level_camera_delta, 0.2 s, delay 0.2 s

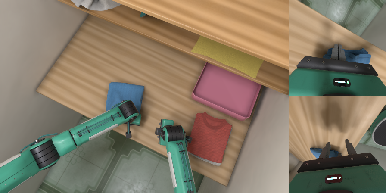R 46 1195 291, -20 93 31, -13 28 -95, 50. L -108 1251 341, -6 100 1, -99 -6 16, 3. Base. Camera 1265, -2 93 36, 100 2 0

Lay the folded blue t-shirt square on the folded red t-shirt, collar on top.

R500500500 L492499483499505500502 B500500500
